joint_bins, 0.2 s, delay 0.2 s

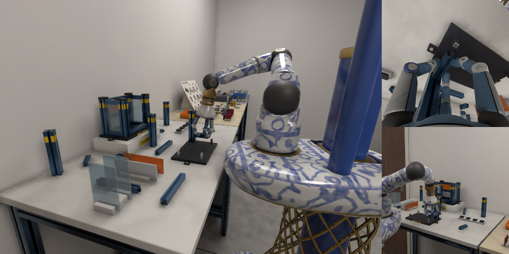R joints -69 -66 -95 132 -78 65 -58, 316 -247 59, 11 -2 -99, 22 97 1, 26, tips 0 -19 146, 19 12 146, -19 12 146. Torso joints 594. Base. Camera 284 653 355, 10 -96 -28, -99 -10 1

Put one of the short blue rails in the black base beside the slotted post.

124 126 120 129 120 125 133 21 128 128 128 128 128 128 128 128 128 128 128 128 128
